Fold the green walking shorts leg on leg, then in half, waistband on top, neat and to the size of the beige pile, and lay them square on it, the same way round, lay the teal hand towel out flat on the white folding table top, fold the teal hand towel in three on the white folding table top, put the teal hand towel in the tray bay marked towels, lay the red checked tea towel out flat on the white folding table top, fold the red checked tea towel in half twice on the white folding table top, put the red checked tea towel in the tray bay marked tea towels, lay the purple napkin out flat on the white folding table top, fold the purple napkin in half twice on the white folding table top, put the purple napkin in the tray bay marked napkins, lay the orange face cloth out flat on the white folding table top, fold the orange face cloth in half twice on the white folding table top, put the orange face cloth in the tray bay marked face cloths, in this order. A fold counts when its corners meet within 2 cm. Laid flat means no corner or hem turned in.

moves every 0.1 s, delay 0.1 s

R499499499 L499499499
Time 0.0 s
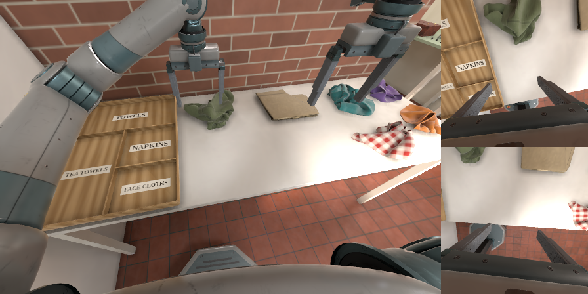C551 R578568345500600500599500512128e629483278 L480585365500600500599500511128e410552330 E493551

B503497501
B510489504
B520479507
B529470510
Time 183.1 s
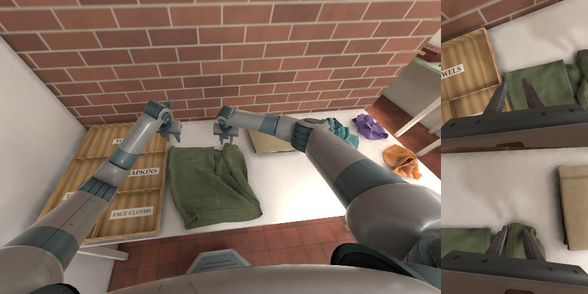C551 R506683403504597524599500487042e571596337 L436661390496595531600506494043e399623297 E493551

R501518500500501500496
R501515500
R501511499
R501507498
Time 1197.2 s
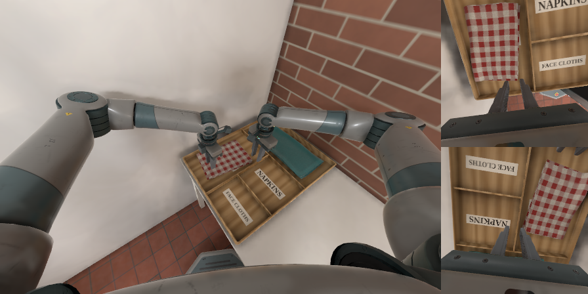C551 R542665365500600500445500583030e615580325 L486666355500600500555500417030e410568329 E493551

hold
R505493488500498500504 L496493495
R511486475500496500500 L493487490
R520477460500493500500 L490479484
R526470449500491500500 L488474479
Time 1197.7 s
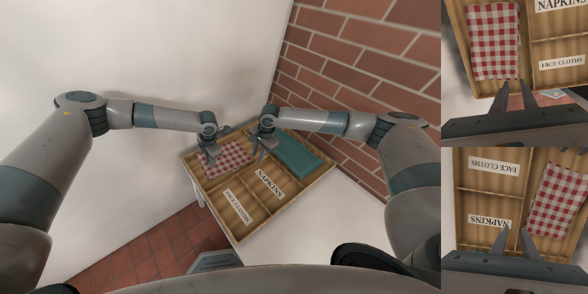C551 R544663361500600500443500582034e620579322 L485664353500600500556500417030e408566328 E493551

R530466443500490500500 L485470477
R531466442500490500500 L484470477
R528469449499491500500 L485474480
R522475459499493500500 L488479484
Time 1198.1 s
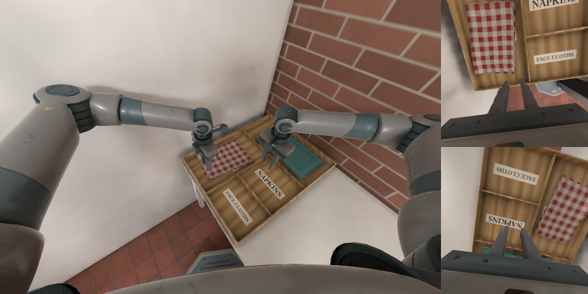C551 R552655347500600501436499576034e630574315 L481656348500600500556500417030e403562328 E493551

R514483473 L492486489
hold
hold
hold
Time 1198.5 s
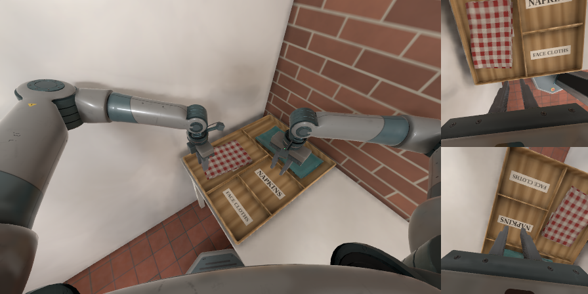C551 R558649337499600500431499572034e637571308 L478651344500600500555500417030e399559327 E493551

hold
hold
B498499495
B496496487
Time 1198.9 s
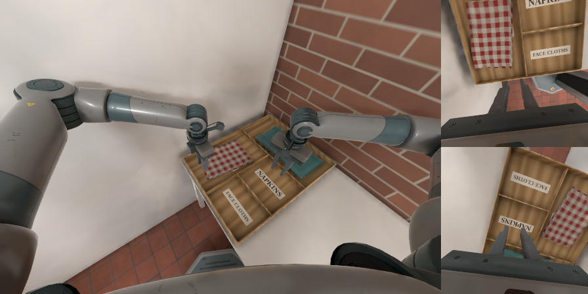C551 R558648336500600500431500572034e638571308 L478651344500600500555500417030e399558326 E493551

B493493478
B490490469
B486488460
B484486452
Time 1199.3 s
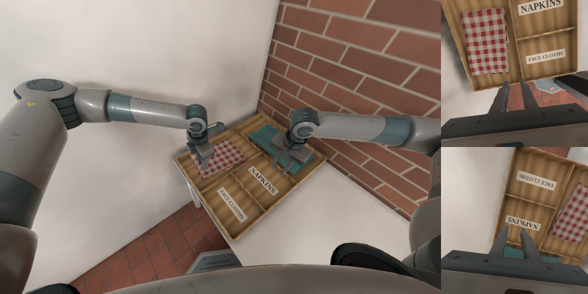C551 R559648336500600500431500572034e639570307 L479651344500600500555500417030e400558326 E493551

B481484444
B479482438
B477481432
B475479427
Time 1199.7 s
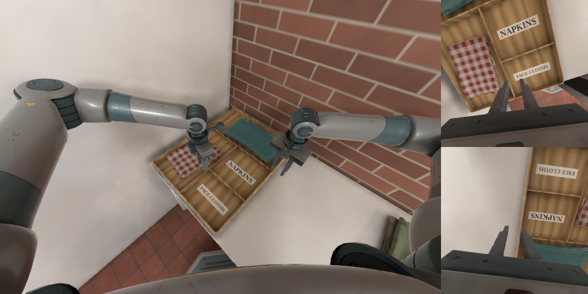C551 R558648336500600500431500572034e638570307 L479651344500600500555500417030e399558326 E493551

B474478422
B473478420
B472477418
B471477417
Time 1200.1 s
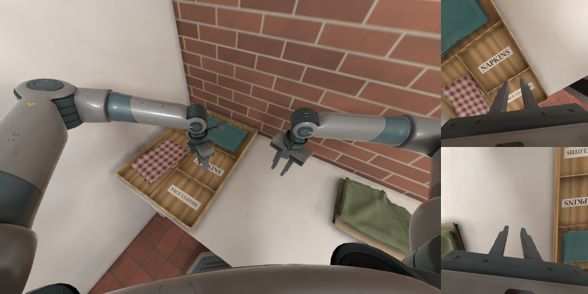C551 R558648336500600500431500572034e637570307 L478651344500600500555500417030e399558326 E493551

B472477417
B472477419
B473478421
B474479425
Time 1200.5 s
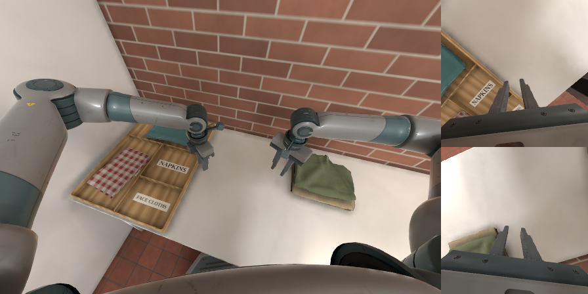C551 R558648336499600500431500572034e637570308 L478651344500600500555500417030e398558326 E493551

B477480430
B479482435
B480484441
B482485449
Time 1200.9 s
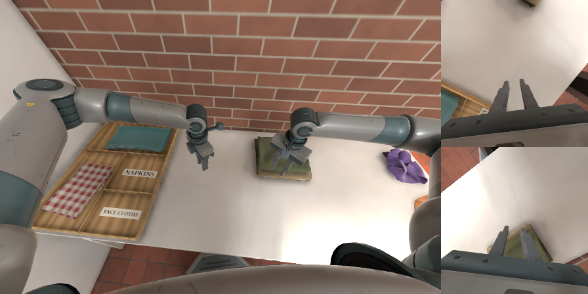C551 R558648336499600500431500572034e640571304 L478651344500600500555500417030e401558327 E493551

B486487457
B489490465
B492493474
R498499500 B495495484
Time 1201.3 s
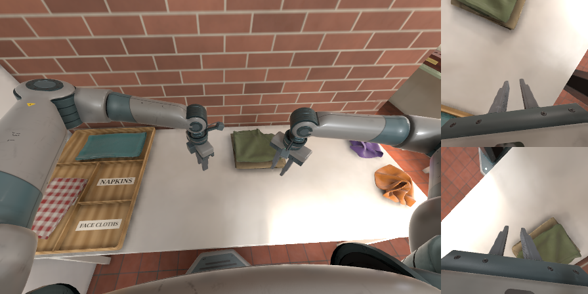C551 R558648337499600500431500572034e637571309 L478651344500600500555500417030e398559327 E493551

B498498493
hold
hold
hold
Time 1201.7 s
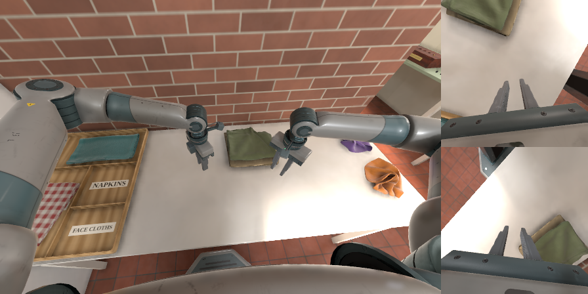C551 R558648337500600500431500572034e637571308 L478651344500600500555500417030e398559326 E493551

hold
hold
hold
hold
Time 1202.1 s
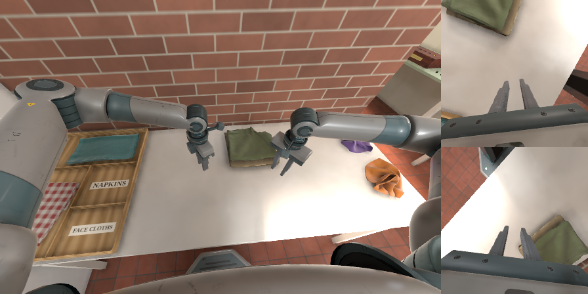C551 R558648336500600500431500572034e638570308 L478651344500600500555500417030e399558327 E493551

hold
B500499500
B501494498
B503487496
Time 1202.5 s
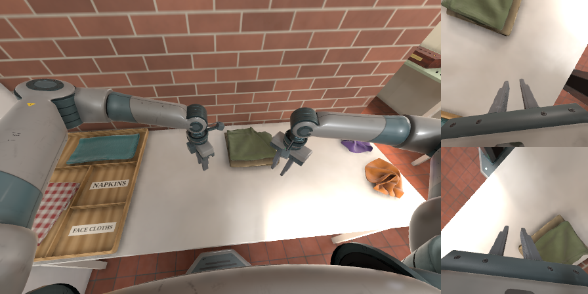C551 R558648336500600500431500572034e639570308 L478651344500600500555500417030e400558327 E493551

B504480495
B505473493
B506466491
B508460489
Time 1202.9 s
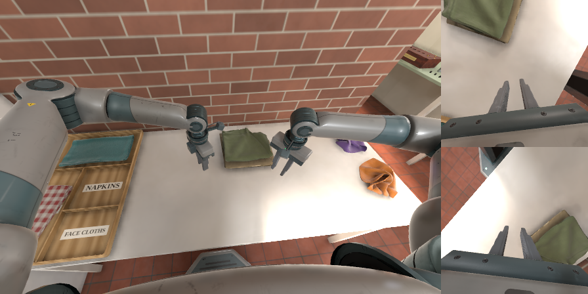C551 R559648337500600500431500572034e639571308 L479651344500600500555500417030e400559327 E493551

B509454487
B510449486
B510444485
B511440484
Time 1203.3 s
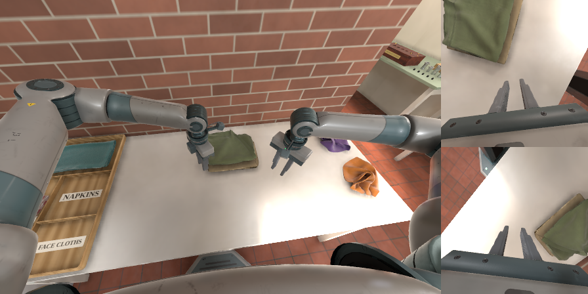C551 R559648336500600500431500572034e638571308 L479651344500600500555500417030e400559327 E493551

B512437482
B512434482
B512432481
B513431481
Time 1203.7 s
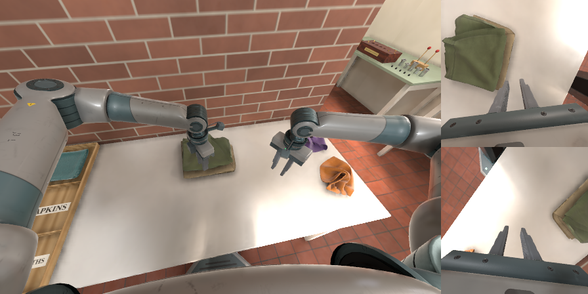C551 R558648336500600500431500572034e638570308 L478651344500600500555500417030e399558326 E493551

B513431481
B513431481
B512432481
B512434482
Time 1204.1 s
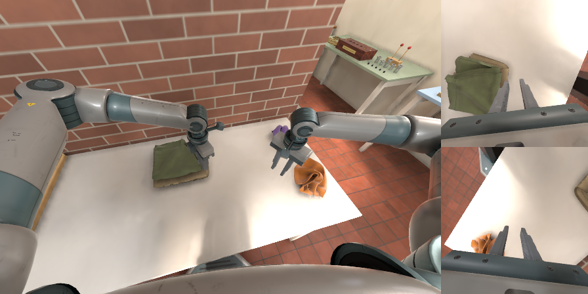C551 R558648336500600500431500572034e638570308 L478651344500600500555500417030e399558326 E493551

B512437483
B511440484
B510444485
B510449486
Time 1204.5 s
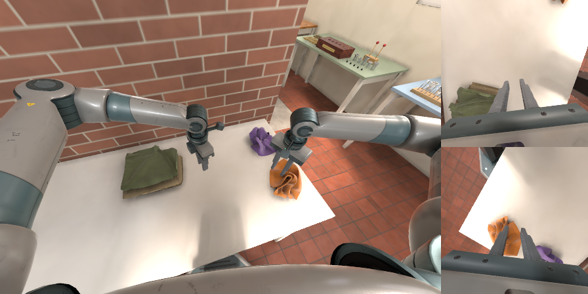C551 R558648336499600500431500572034e637570308 L478651344500600500555500417030e398558326 E493551

B509455487
B507461489
B506467491
B505473493
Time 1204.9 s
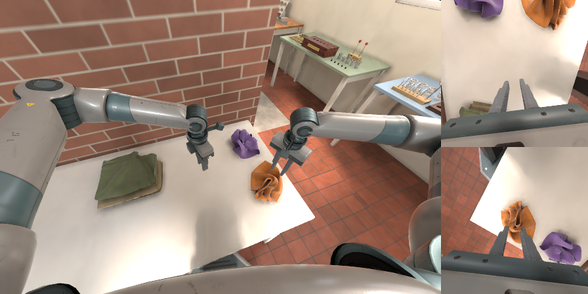C551 R558649336499600500431500572034e637570308 L478651344500600500555500417030e398558326 E493551

B504480494
B503487496
hold
hold
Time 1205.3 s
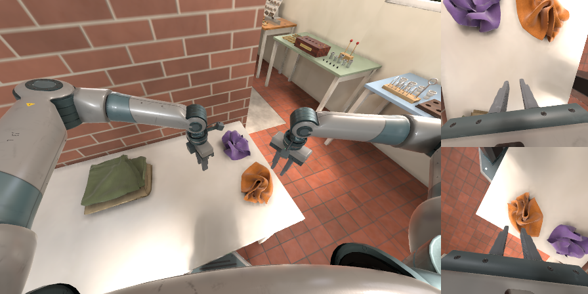C551 R557648336499600500431500572034e636570308 L477651344500600500555500417030e397558326 E493551

hold
hold
hold
hold
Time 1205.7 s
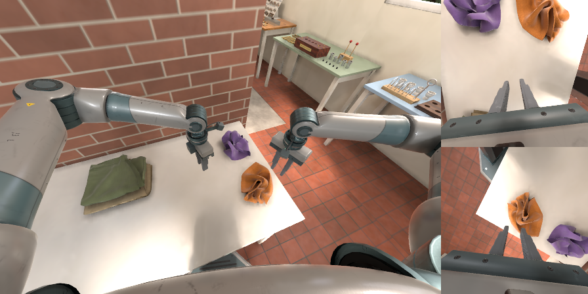C551 R558648336500600500431500572034e638571308 L478651344500600500555500417030e399558326 E493551

R500499499 E495498
E480494
E466490
E464489
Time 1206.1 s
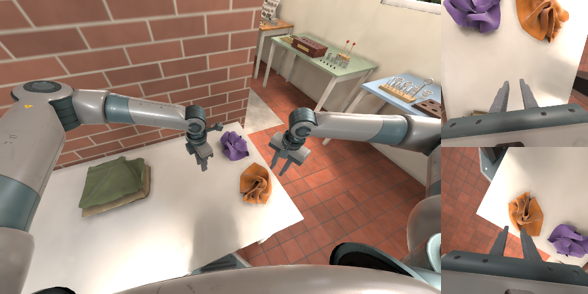C551 R556649338500600500429500571034e636571311 L476651343500600500557500418030e396559324 E492550

hold
L499499499
hold
hold
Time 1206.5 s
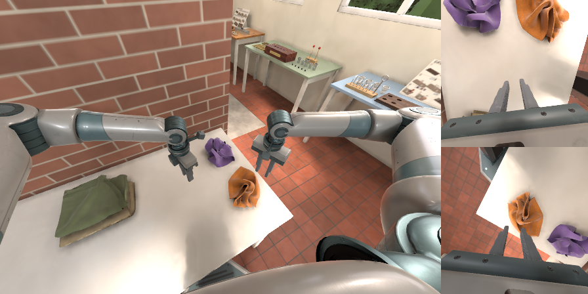C549 R542649343500600500421500562034e625571327 L462652339500600500567500426030e386559310 E485548

hold
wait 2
R490501509500504500504
R481502519500508500503
R469503532500514500500
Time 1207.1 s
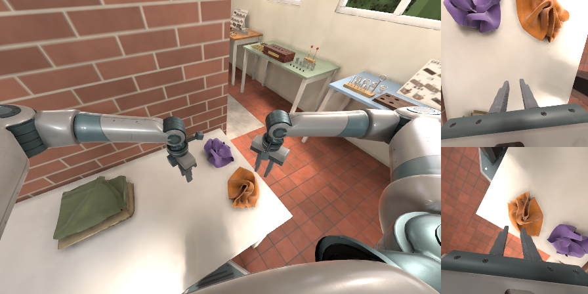C549 R541649344500600500422500562034e624572328 L461652339500600500567500426030e385559310 E485548

R460504541500518500500
R455505548501521500500
R454507551501522500503
R455507552502522500500
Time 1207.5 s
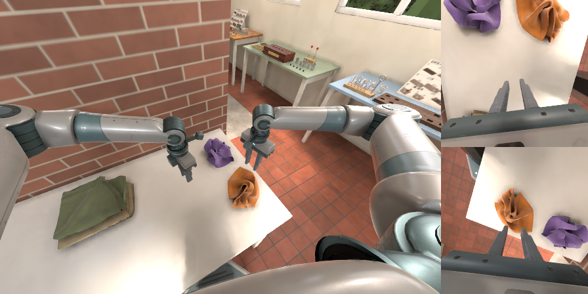C549 R529651358500600499435500576037e609575338 L461652339500600500567500426030e386559310 E485548

R456506553502522501500e448507525 L500499498
R456507552504522502500
R455509552505523502500
R453513551507523503500
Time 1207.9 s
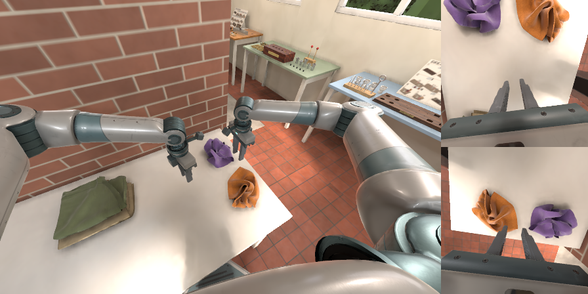C549 R517654372499600500453499588040e597577343 L462652339500600500567500426030e386559310 E485548

R453515551507523503500
R459515545507520503500
R468514536506516503500
R480509523504510502500
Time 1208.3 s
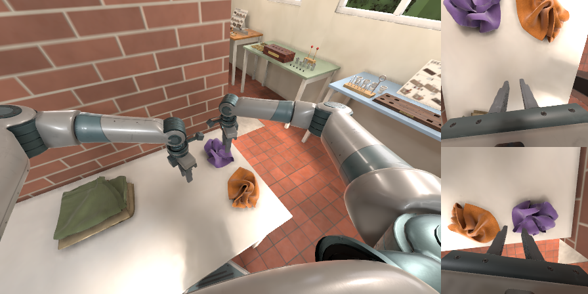C549 R503658388497600506475493597040e582581348 L462652339500600500567500426030e386560310 E485548

hold
hold
hold
hold
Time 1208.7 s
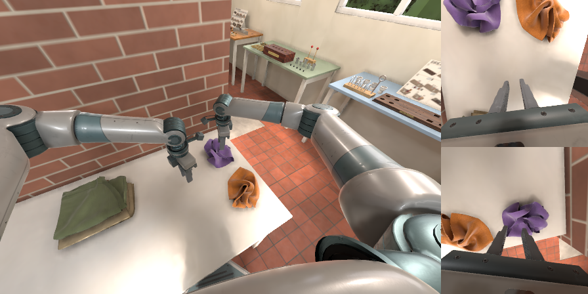C549 R498661394496600509484490598040e576583349 L462652339500600500567500426030e386560310 E485548

R499499499
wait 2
R500502501500505500500
R500504504499510500503
R501507507499516501500
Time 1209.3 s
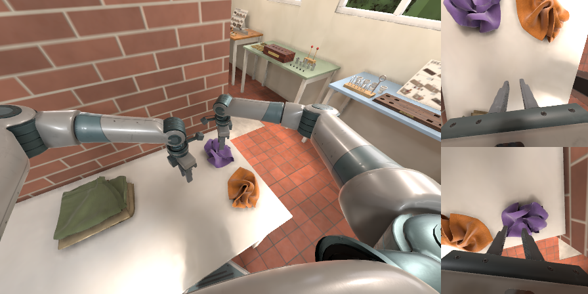C549 R498661395496599510486490599040e575584349 L462652339500600500567500426030e386560310 E485548

R501509509498520501496
R501511510498523501500e487506501
R500513510498524501500
R500513510498524501500
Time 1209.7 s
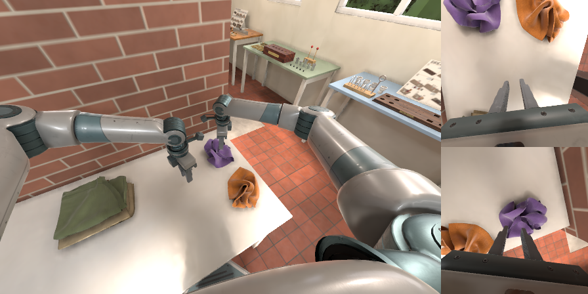C549 R498664397497600508504492600036e573585349 L462652339500600500567500426030e386560310 E485548

R500513510498525501497
R500512509498525501500
R499512508498525501500
R499512508498524501500
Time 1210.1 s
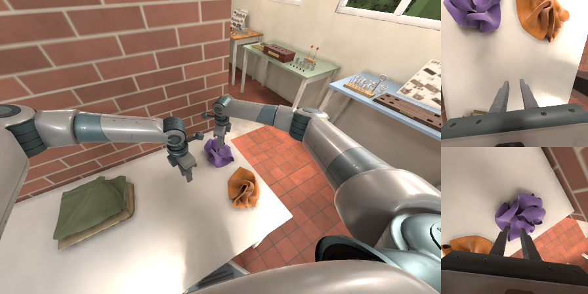C549 R498668401498600506531495595033e569587349 L462652339500600500567500426030e386559310 E485548

R500512507498524500497
R500513506498524500507
R499513505498525501500
R499512505498525501500
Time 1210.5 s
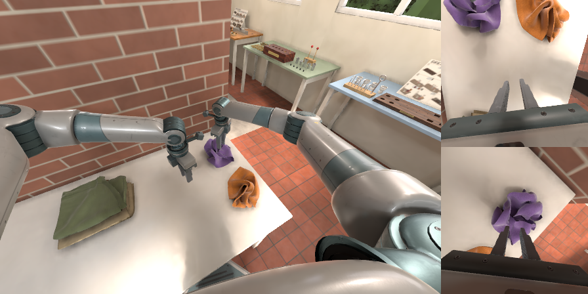C549 R498672403499600504554497584030e565590348 L462652339500600500567500426030e386559310 E485548

R498512505498525501500
R498513504498525501500
R499515504498525501500
R499515503498524501500e483506498
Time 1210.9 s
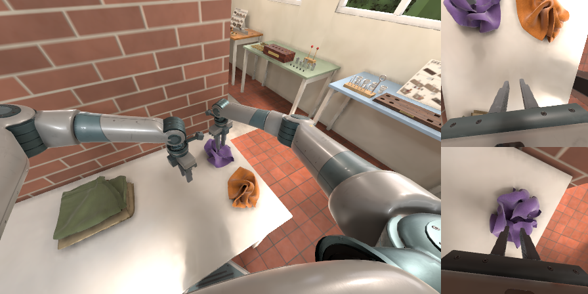C549 R498676405499600501575500566030e561593348 L462652339500600500567500426030e386559310 E485548

R499515503498524501500
R500512502498521501500
R500509501499517501500
R500505499
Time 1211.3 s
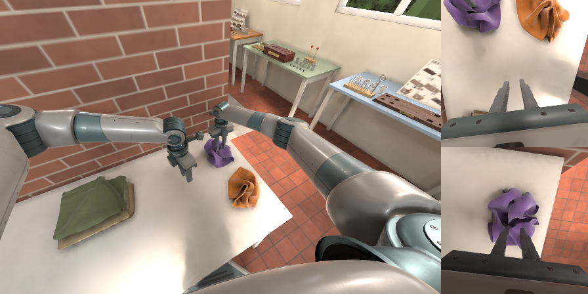C549 R497682407497600499591503542030e556596347 L462652339500600500567500426030e386559310 E485548

hold
R500500499500502500500
hold
R500499499
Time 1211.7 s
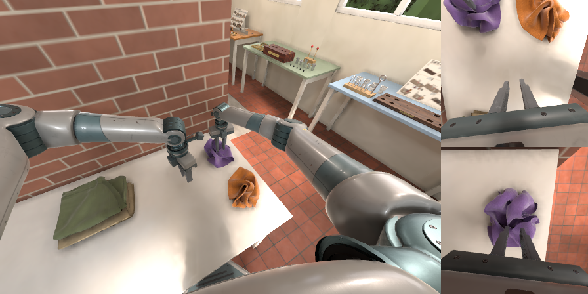C549 R497683407497600499593503536030e556596346 L462652339500600500567500426030e386559310 E485548

hold
R500500498
R500505498
R499511497
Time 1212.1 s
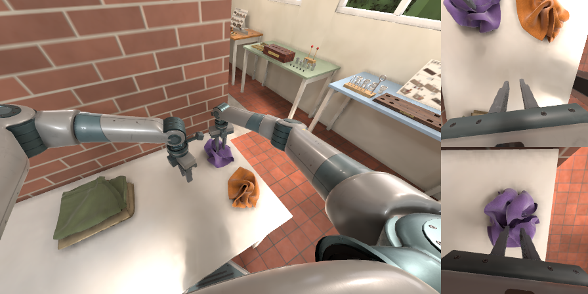C549 R497683407497600499593503536030e556596346 L462652339500600500567500426030e386559310 E485548

R499517497
R499519497
R500515498
hold
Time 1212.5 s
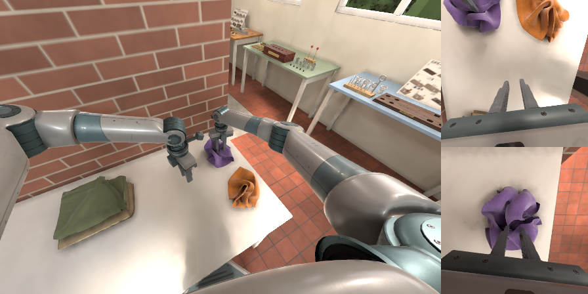C549 R497689407497600499593503536030e554599345 L462652339500600500567500426030e386559310 E485548

hold
hold
hold
hold
R501499499500500500494
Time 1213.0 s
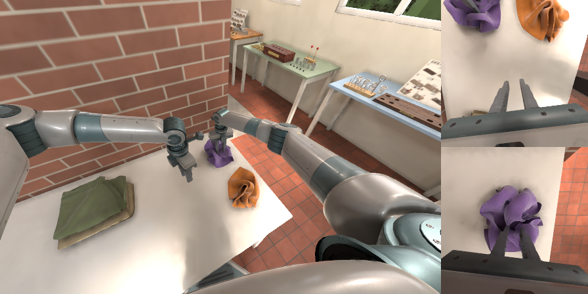C549 R497690407497600499593503536030e553599345 L462652339500600500567500426030e386559310 E485548

R502499499500500500490
hold
R503499500500500500492
R503499499
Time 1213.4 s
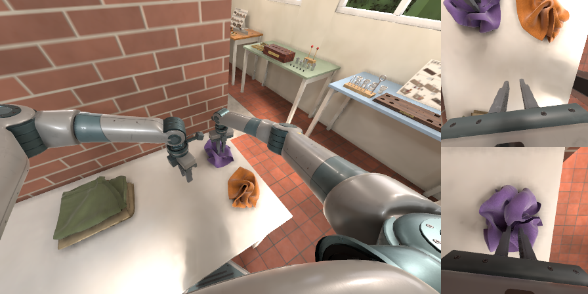C549 R497690407497600499593503536011e553599345 L462652339500600500567500426030e386559310 E485548

R504499499500500500496
R503498499
R503498500500500500495
R503498501
